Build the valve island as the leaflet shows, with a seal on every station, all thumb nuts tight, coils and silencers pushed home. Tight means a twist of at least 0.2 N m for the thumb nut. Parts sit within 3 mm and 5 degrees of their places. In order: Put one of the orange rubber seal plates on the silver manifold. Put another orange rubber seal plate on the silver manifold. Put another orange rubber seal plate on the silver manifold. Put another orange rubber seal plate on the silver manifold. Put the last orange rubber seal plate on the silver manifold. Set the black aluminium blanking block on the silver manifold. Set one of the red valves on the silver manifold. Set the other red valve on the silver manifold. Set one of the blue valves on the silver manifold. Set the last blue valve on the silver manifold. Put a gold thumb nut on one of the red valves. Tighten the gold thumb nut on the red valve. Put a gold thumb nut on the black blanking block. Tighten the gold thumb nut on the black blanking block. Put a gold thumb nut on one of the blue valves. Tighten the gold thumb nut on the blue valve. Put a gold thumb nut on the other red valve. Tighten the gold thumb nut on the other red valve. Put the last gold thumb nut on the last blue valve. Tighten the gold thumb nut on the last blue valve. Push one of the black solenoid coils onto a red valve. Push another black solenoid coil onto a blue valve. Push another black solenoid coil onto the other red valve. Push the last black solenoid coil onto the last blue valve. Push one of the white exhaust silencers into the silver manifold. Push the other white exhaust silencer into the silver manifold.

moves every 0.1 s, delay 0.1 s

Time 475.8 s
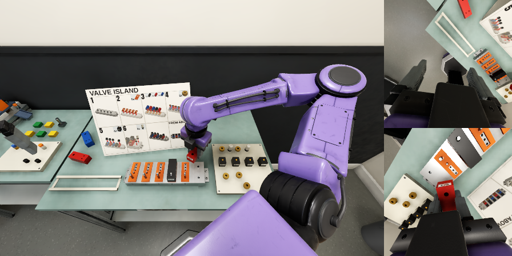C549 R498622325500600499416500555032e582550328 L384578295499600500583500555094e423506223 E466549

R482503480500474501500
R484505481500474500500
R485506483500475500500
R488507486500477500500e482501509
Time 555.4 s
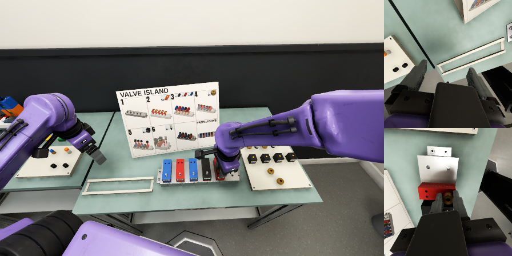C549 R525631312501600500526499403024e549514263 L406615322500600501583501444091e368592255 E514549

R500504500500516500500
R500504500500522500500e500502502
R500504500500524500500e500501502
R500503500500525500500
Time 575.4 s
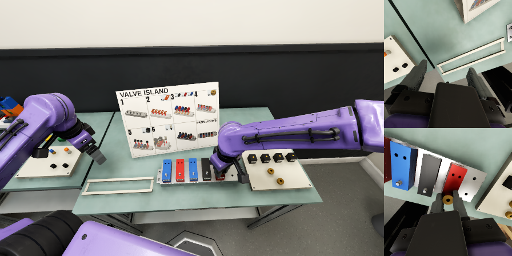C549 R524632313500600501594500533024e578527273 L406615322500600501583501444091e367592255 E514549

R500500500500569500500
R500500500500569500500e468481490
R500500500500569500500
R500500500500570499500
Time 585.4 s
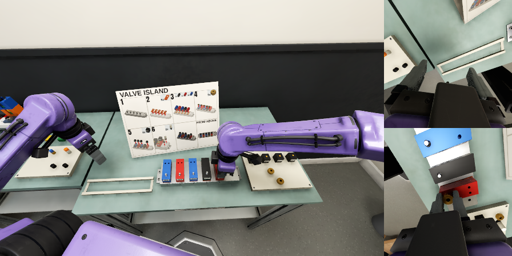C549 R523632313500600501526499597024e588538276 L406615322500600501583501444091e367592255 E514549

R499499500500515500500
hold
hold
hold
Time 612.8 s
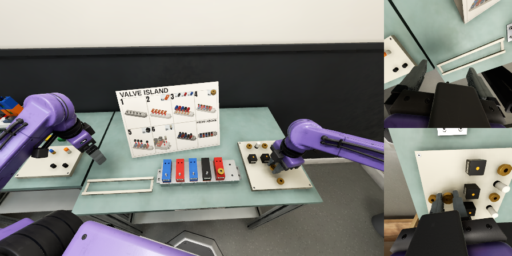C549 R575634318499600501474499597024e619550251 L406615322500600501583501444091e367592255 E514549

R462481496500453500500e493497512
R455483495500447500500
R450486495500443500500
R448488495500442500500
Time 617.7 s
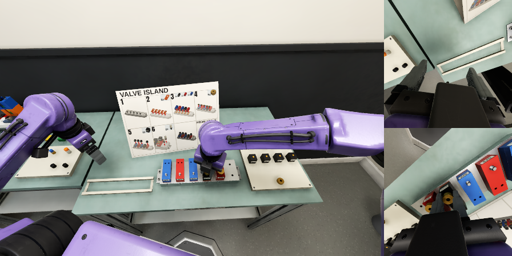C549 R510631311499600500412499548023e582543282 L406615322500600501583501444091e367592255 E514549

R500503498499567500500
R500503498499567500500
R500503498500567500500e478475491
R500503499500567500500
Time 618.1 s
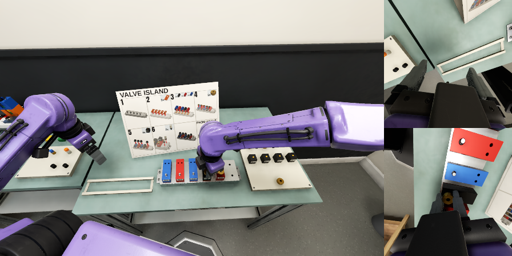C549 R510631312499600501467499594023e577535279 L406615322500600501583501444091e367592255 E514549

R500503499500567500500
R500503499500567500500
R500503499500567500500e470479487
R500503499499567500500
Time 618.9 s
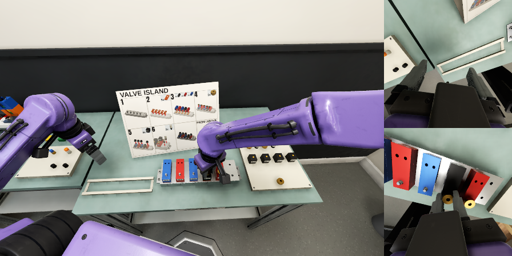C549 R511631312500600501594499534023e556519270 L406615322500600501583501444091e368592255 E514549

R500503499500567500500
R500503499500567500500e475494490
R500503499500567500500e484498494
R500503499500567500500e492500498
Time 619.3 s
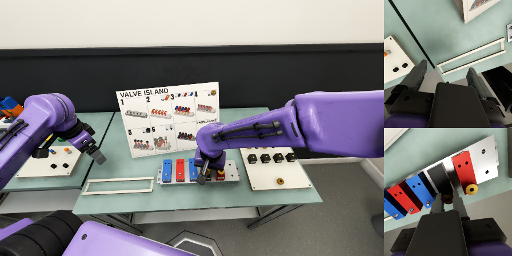C549 R512632312501600501592499461023e548516266 L406616322500600501583501444091e368592255 E514549

R500503499500567500500e496501500
R500503499500566500500e499502502
R500503499500566500500e498501501
R500503499500567500500e497501500
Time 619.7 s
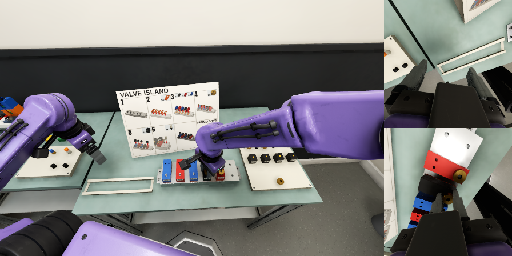C549 R512631311501600500543500410023e548516266 L406615322500600501583501444091e368592255 E514549

R500503499500566500500
R500503499500561500500e488499495
R500503499500553500500e490499496
R500503499500543500500
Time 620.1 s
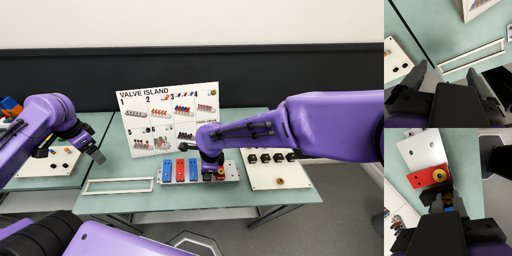C549 R512631311501600499483500401023e545516265 L406615322500600501583501444091e368592255 E514549

R500503499500533501500e498501500
R500503499500521500500
hold
hold
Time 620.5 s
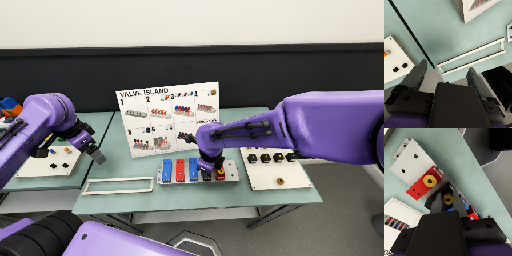C549 R511631310501600499450500414023e544516264 L406615322500600501583501444091e368592255 E514549

hold
hold
R500503499500500500515
R500503499500500500508
hold
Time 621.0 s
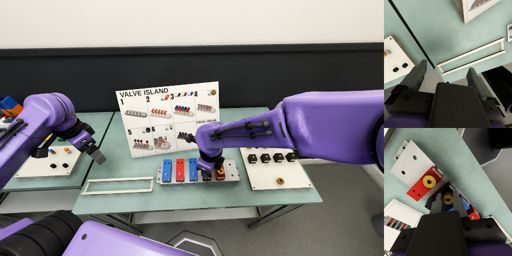C549 R511632310501600499449499414036e544516264 L406615322500600501583501444091e367592255 E514549

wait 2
R501500500
R502500500500498500500
R502501500500487500500
R501501499500473500500
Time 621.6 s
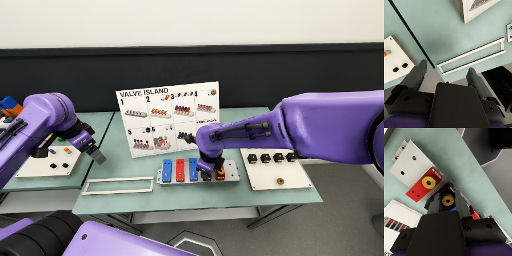C549 R512632310501600499452500412031e544516264 L406615322500600501583501444091e368592255 E514549

R500501499500455500500e524505513
R500500499500442500500
R500500500500434501500
R501500500500431500500e535514517
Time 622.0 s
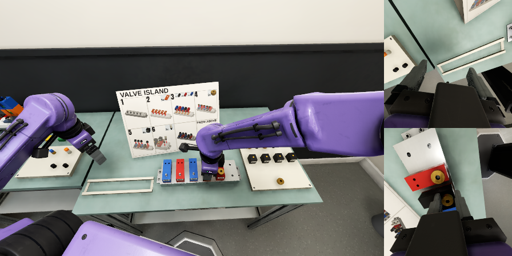C549 R512633310501600500507499400031e552518268 L406615322500600501583501444091e368592254 E514549

R500500500500430500500
R500500500500429500500
R500500501500429500500e533521516
R500500501500429500500
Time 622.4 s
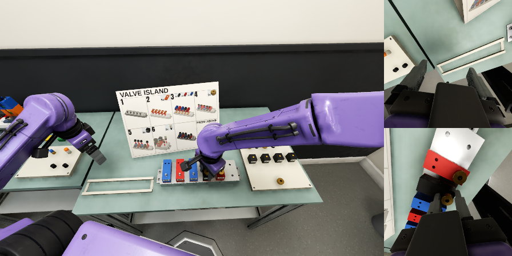C549 R512632311501600500576499435031e563523274 L406615322500600501583501444091e368592255 E514549

R500500501500429500500e532525516
R500500500500429500500
R500500500500429500500e528528513
R501500500500430500500
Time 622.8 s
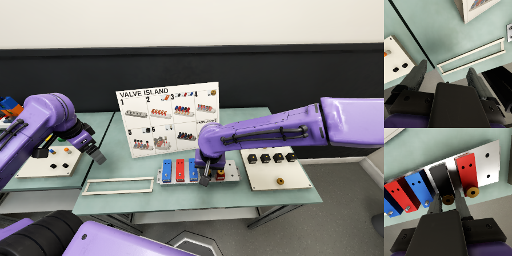C549 R511633312500600501600499508031e573532278 L406615322500600501583501444091e368592254 E514549

R500500500500430500500e524530511
R500500500500429500500
R500501500500429500500e520530509
R500501500500429500500
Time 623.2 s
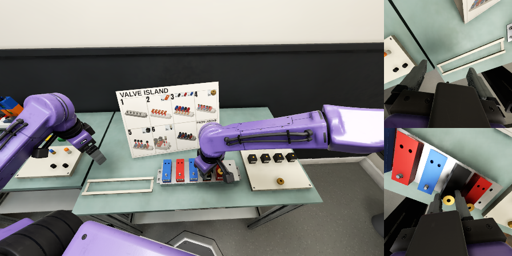C549 R510632312500600501564500577031e580541281 L406615322500600501583501444091e368592254 E514549

R500500500500429500500e516530507
R500500500501429500500
R500500500501429500500e514529505
R501500500500429500500
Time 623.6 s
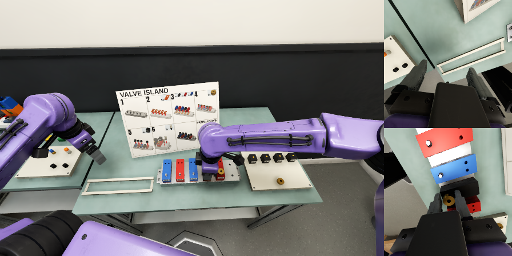C549 R510632311499600501490499600031e585550283 L406615322500600501583501444091e368592254 E514549

R501500500500429500500e511529504
R501500501500429500500
R500500500500429500500e508528502
R500500500500429500500
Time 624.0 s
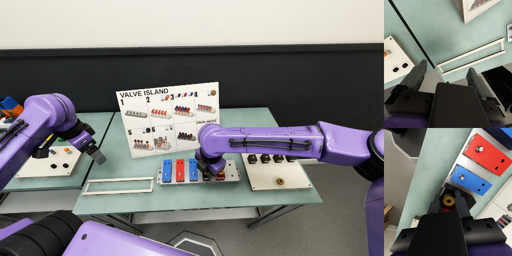C549 R510633311499600500422500563031e588559284 L406616322500600501583501444091e368592254 E514549

R500500500500429500500e506528501
R500500500500429500500
R500500500500429500500e504527501
R500500500500429500500
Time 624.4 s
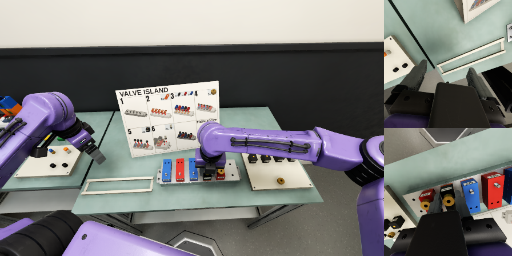C549 R510632310500600499401500488031e590566285 L406614322500600501583501444091e367591255 E514549

R500500500500429501500e503526500
R500500500500429501500
R500500500500429500500e501526499
R500500500500431500500
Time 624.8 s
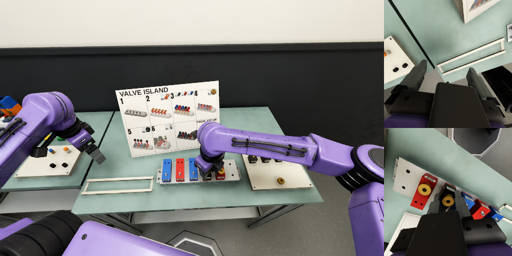C549 R511631310500600499431499427031e591572285 L406614322500600501583501444091e367591255 E514549

R500500500500440500500
R500501499500452500500e499518498
R500500500500470500500
R500500500500484500500
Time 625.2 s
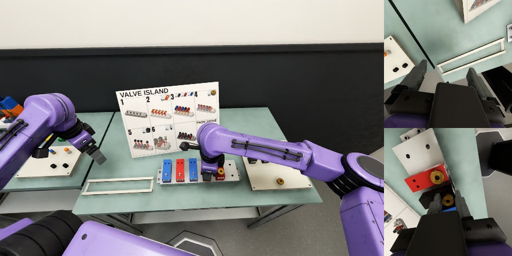C549 R512633310501600499489499401031e590580285 L406616322500600501583501445091e368592254 E514549

hold
hold
hold
R500500499500500500469
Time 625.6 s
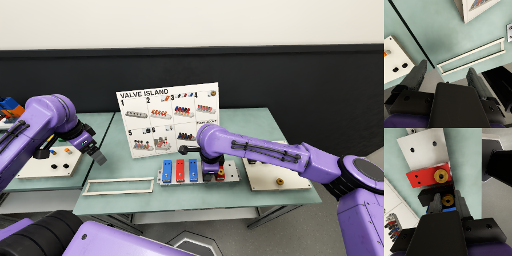C549 R512633310501600499498499400031e590583284 L406616322500600501583501444091e368593254 E514549

hold
hold
hold
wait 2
R500500499500514500500
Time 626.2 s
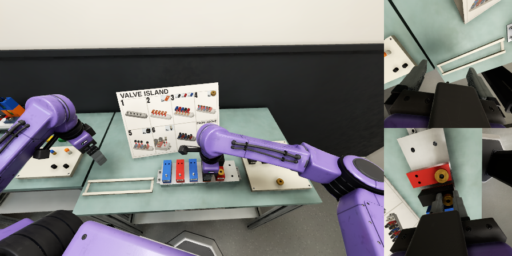C549 R512633310501600499498499400023e590583284 L406616322500600501583501444091e368592254 E514549

R500500499500528500500
R500500499500546500500e502485501
R501500499500558500500
R501500499500566500500e502480501
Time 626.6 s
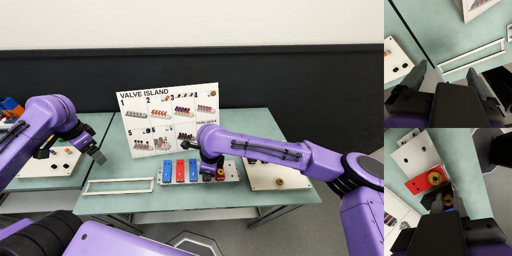C549 R512633310500600499466499406023e590580285 L406616322500600501583501444091e368592254 E514549

R501500499500569500500
R501500499500571500500e500477500
R501500499500571500500
R500500499500571500500e498476500
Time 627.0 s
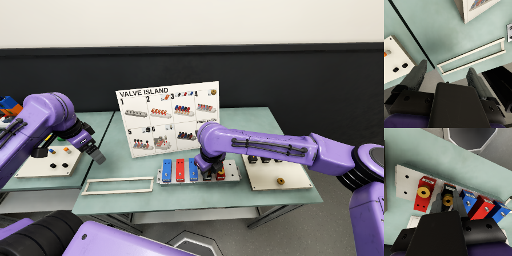C549 R511632310499600499411499455023e591571285 L406615322500600501583501444091e368591255 E514549

R500500498500571500500
R500500499500571500500e496475500
R500500499500571500500
R500500499500571500500e494475499
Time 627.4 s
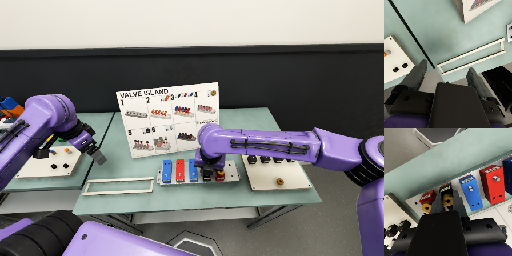C549 R510634310499600500408499540023e589563285 L406617322500600501583501444091e368593254 E514549

R501500499500571500500
R501500499499571500500e492475498
R501500499499571500500e491475497
R501500499499571500500
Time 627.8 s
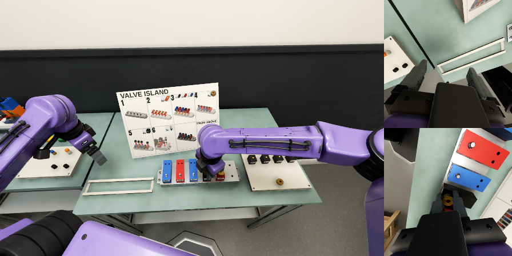C549 R510634311499600501455499589023e588557284 L406617322500600501583501444091e368593254 E514549

R501500499500571500500e488474496
R501500499500571500500
R501500500500571500500e486473495
R501500500499571500500
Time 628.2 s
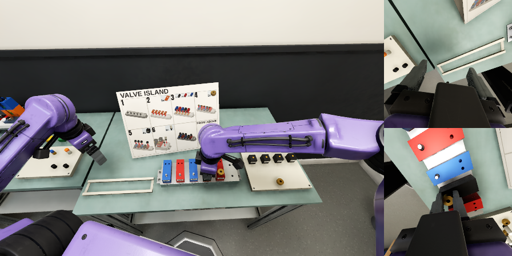C549 R510633312499600501540499591023e583546283 L406616322500600501583501444091e368592254 E514549

R501499500499571500500e482473494
R501499500499571500500
R501499500500571500500e479473491
R501499499500570500500
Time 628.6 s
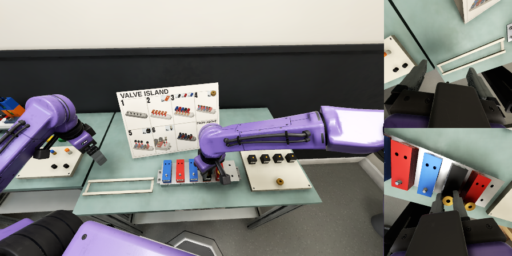C549 R511634313500600501590500545023e579539281 L406616322500600501583501444091e368593254 E514549

R501499499500570500500e476474489
R501499499500570500500
R501499499500571500500e472475488
R500499499500571500500
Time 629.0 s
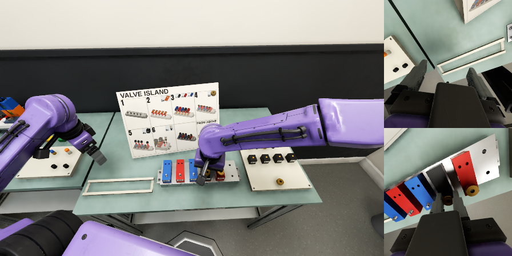C549 R512634312501600500591500459023e569528277 L406616322500600501583501444091e368592254 E514549

R500499499500571500500e469478486
R500499499500570500500
R500499499500570500500
R500499499500570500500e467484483
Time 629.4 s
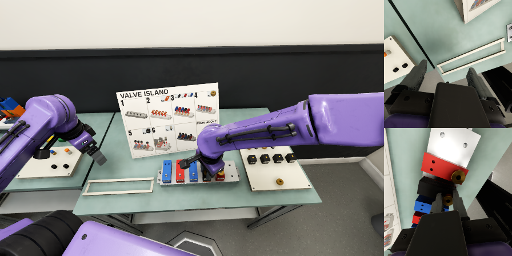C549 R512634311500600500535499406023e558522272 L406617322500600501583501444091e368593254 E514549

R500499499500569499500
R500499499500559499500
R500499499500547499500
R500499499500529500500e487497494
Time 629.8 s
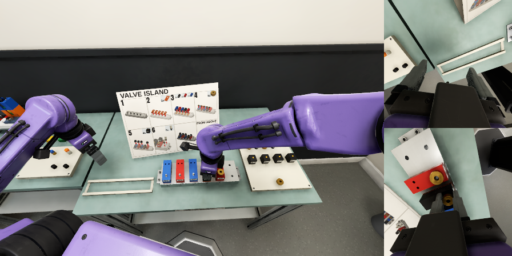C549 R512634310500600499468499405023e548518267 L406616322500600501583501444091e368592254 E514549

R500499499500515500500
hold
hold
hold
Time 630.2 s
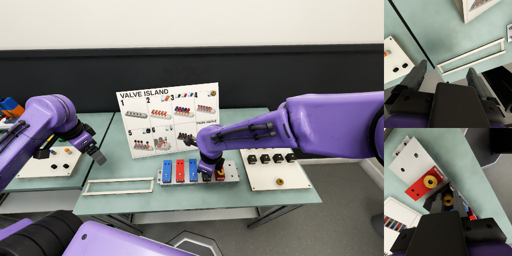C549 R512634310500600499455499410023e547517266 L406616322500600501583501444091e368592254 E514549

hold
R500499499500500500514
R500499499500500500508
hold
hold
